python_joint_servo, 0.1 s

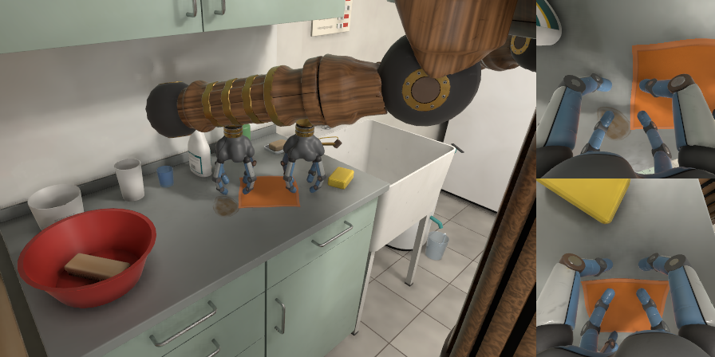R joints 35 74 -106 106 70 -79 -22, 600 -74 29, 0 0 -100, -12 99 0, 70, tips 0 -45 179, 45 0 179, 0 45 179, -45 0 179. L joints 28 77 -103 82 78 -76 153, 737 103 29, -1 0 -100, 12 -99 0, 74, tips 0 47 179, 47 0 179, 0 -47 179, -47 0 179. Torso joints 460. Camera -154 727 664, 66 -57 -49, -65 -76 1
right.servo_j([0.611, 1.293, -1.853, 1.848, 1.219, -1.387, -0.383])
right.gripper.move(0.070)
right.move_thumb(0.000, -0.045, 0.179)
right.move_index(0.045, 0.000, 0.179)
right.move_middle(0.000, 0.045, 0.179)
right.move_ring(-0.045, 0.000, 0.179)
left.servo_j([0.497, 1.341, -1.800, 1.434, 1.366, -1.321, 2.679])
left.gripper.move(0.074)
left.move_thumb(0.000, 0.047, 0.179)
left.move_index(0.047, 0.000, 0.179)
left.move_middle(0.000, -0.047, 0.179)
left.move_ring(-0.047, 0.000, 0.179)
torso.move(0.460)

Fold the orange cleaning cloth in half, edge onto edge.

right.servo_j([0.610, 1.285, -1.860, 1.841, 1.209, -1.380, -0.384])
right.move_thumb(0.000, -0.044, 0.178)
left.servo_j([0.495, 1.339, -1.810, 1.428, 1.365, -1.309, 2.677])
left.gripper.move(0.073)
left.move_thumb(0.000, 0.046, 0.179)
left.move_index(0.045, 0.000, 0.178)
left.move_middle(0.000, -0.046, 0.178)
left.move_ring(-0.046, 0.000, 0.178)
